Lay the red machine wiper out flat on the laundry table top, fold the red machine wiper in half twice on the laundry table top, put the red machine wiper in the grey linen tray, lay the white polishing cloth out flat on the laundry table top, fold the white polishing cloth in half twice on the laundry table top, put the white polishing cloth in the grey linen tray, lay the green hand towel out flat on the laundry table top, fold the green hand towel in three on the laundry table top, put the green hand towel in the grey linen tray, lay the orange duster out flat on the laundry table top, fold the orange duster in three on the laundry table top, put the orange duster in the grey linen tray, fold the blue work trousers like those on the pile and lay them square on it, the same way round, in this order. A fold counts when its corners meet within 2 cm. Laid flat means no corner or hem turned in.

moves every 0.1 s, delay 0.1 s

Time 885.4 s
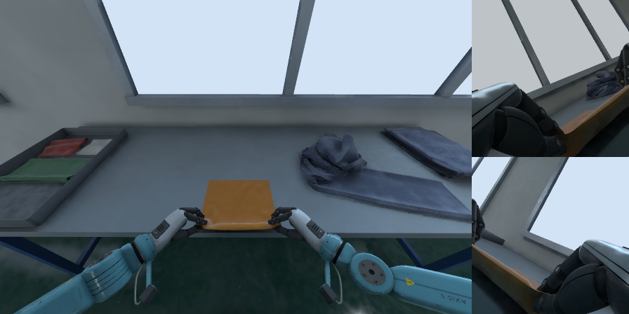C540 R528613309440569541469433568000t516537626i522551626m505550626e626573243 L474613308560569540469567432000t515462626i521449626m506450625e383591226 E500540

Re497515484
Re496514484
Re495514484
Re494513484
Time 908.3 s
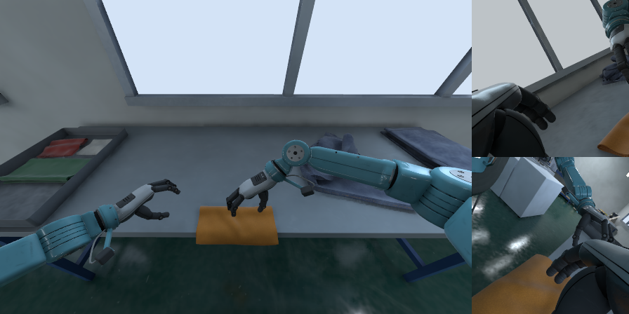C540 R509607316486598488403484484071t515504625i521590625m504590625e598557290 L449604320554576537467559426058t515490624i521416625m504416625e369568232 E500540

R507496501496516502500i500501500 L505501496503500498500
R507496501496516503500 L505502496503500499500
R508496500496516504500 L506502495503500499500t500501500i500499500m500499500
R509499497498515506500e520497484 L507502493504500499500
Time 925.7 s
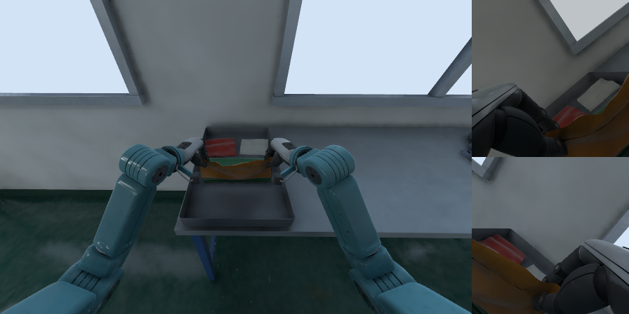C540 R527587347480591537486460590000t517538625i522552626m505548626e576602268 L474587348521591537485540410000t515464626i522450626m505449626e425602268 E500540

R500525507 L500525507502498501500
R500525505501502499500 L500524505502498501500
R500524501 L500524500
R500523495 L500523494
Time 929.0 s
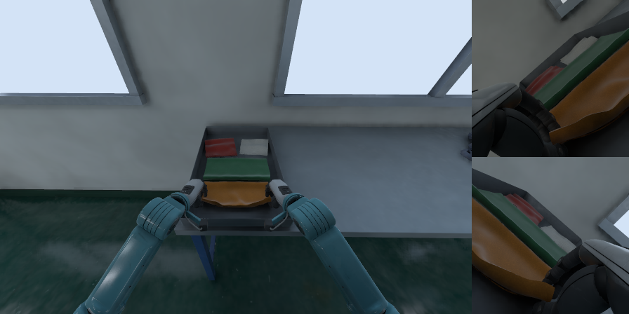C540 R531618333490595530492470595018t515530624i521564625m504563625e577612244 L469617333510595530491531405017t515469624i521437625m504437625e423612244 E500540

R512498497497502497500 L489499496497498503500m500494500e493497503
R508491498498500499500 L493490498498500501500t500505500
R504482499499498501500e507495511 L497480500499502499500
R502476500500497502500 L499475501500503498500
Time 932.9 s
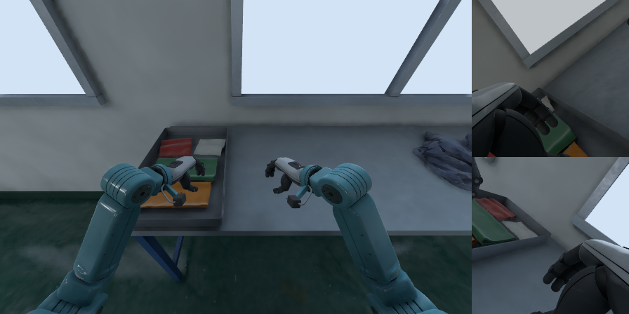C540 R529595333474594523473471592040t514519624i521574625m504574625e581606258 L469595335523594526479531407039t515480624i521426625m504426625e420606258 E500540

R488500493497486501500
R488500493496486502500
R487500494496486502500
R488500495497487501500
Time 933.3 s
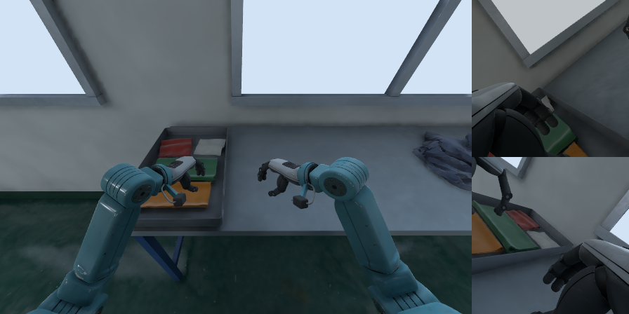C540 R523596330469594512456474586040t514519624i521574625m504574625e583604261 L469595335523594526479531407039t515480624i521426625m504426625e420606258 E500540

R492501496498491501500
hold
hold
hold
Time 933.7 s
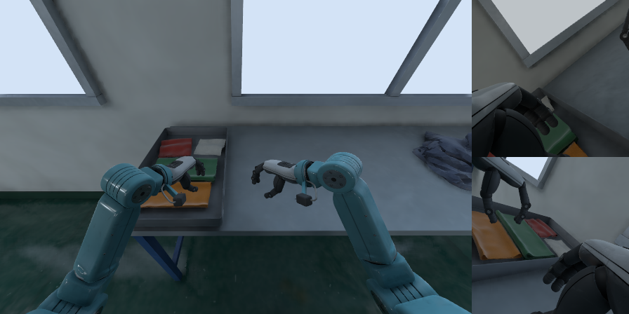C540 R520596328467594505445476580040t514519624i521574625m504574625e583603263 L469595335523594526479531407039t515480624i521426625m504426625e420606258 E500540

R516488501501505499500 L489488498499500500500
R533476501501510499500 L478477496498501500500t501501500i500499500m500499500
R540470501501512499500 L472472495498501499500
R539470501500512499500m500501500 L472472494497501499500t500501500
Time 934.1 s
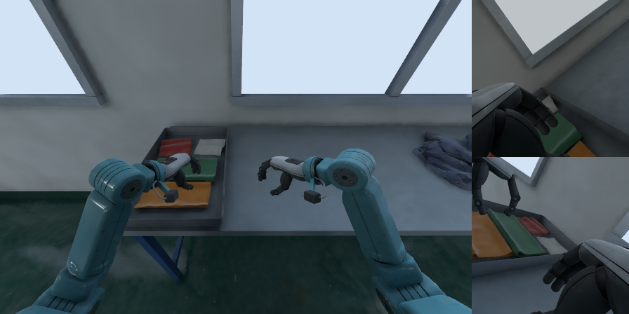C540 R526591329468594509451476584040t514519624i521574625m504574625e586601263 L465590334524594524479529407039t515480624i521426625m504426625e417604260 E500540

R539470502500513499500 L472472494497501500500
R540471503500513499500t501499500i500501500 L473473494497502500500t500501500
R540472503500512498500e514485509 L473473495e481482511
R536474503500511498500 L475475496498501499500e474478509
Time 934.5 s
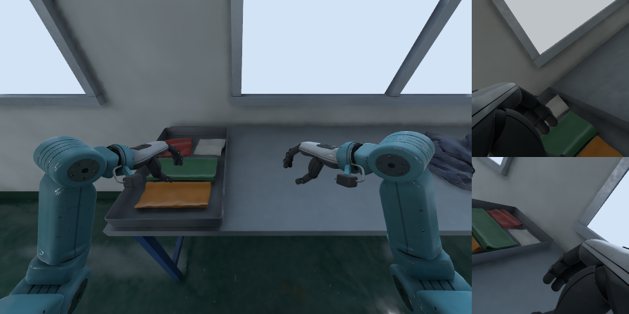C540 R543578330471595515467476591041t515519624i521575625m504575625e594596266 L453579331525595520477526406041t515481624i521425625m504425625e410598265 E500540

R522483502500507499500 L484484497e479483505
R508494501 Le491492502
L500499500
hold
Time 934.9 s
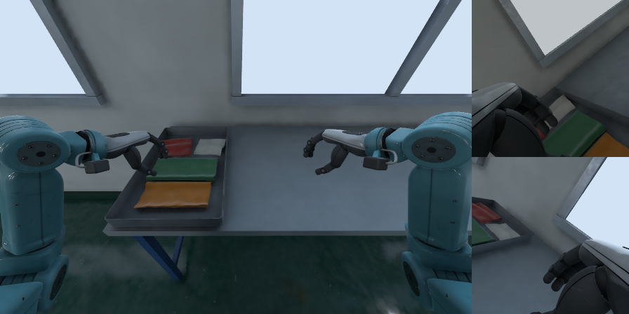C540 R553571330474595518476476594042t515519624i521575625m504575625e597591269 L446571330526595518477525406041t515481624i521425625m504425625e402592267 E500540

R500500500
hold
hold
L499501500
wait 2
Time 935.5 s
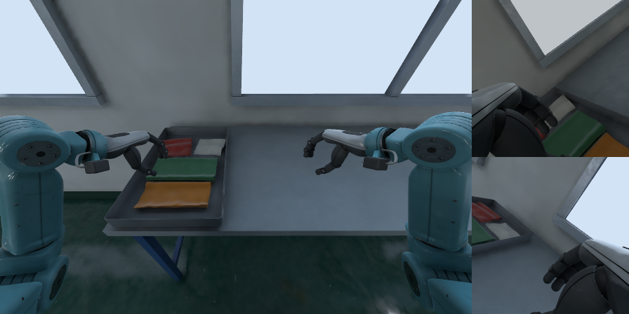C540 R554571330474595518476476594042t515519624i521575625m504575625e597591269 L446572330526595518477525406041t515481624i521425625m504425625e402592267 E500540

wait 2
B500497500
B500493500
B500489500
B500486500
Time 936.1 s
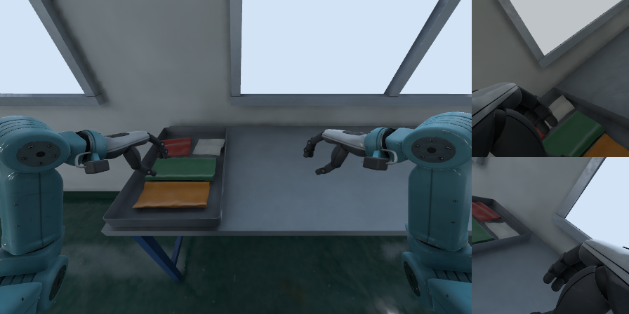C540 R554571330474595518476476594042t515519624i521575625m504575625e597591269 L446572330526595518477525406041t515481624i521425625m504425625e402592267 E500540

B500482500
B500479500
B500475500
B500472500
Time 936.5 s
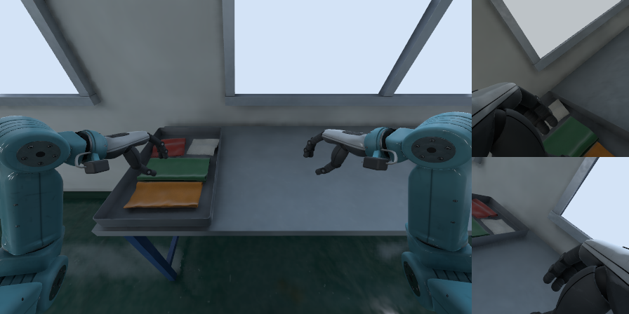C540 R554571330474595518476476594042t515519624i521575625m504575625e596591269 L446572330526595518477525406041t515481624i521425625m504425625e401592267 E500540

B500469500
B500465500
B500462500
L501500500 B501459500
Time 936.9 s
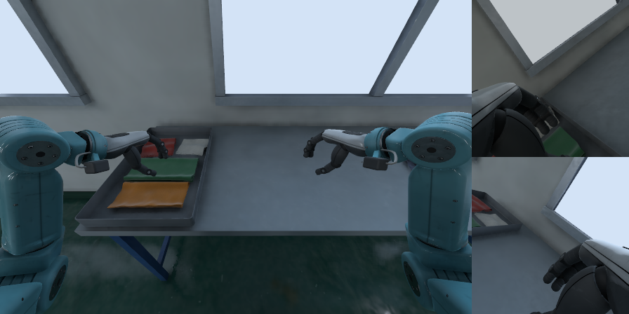C540 R554571330474595518476476594042t515519624i521575625m504575625e597591269 L446572330526595518477525406041t515481624i521425625m504425625e402592267 E500540

B501456500
R500500500 B500453500
B500450499
B500448499
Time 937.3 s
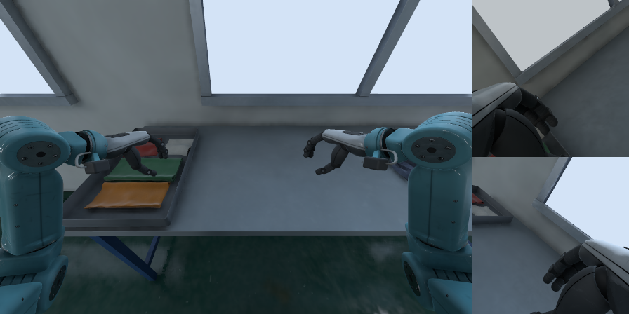C540 R554571330474595518476476594042t515519624i521575625m504575625e597591269 L446572330526595518477525406041t515481624i521425625m504425625e402592267 E500540

B500445500
B500443500
B500441500
B500438500
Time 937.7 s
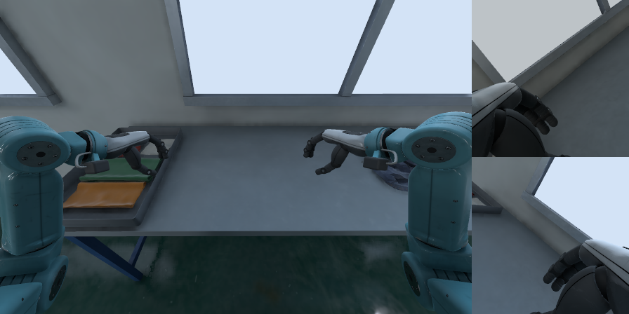C540 R553571330474595518476476594042t515519624i521575625m504575625e597591269 L446572330526595518477525406041t515481624i521425625m504425625e402592267 E500540

B501436500
B501434500
B500433500
B500431500
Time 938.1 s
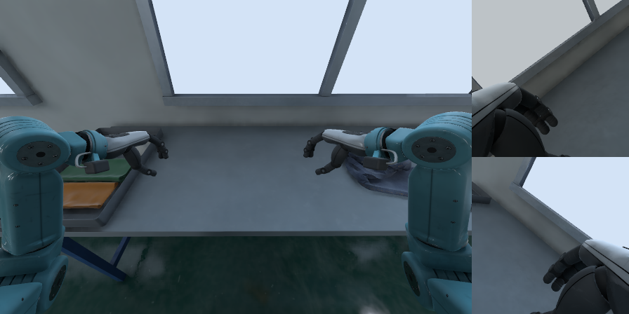C540 R553571330474595518476476594042t515519624i521575625m504575625e593591268 L446572330526595518477525406041t515481624i521425625m504425625e398592267 E500540

B500430500
B500429500
B500428499
B500426499
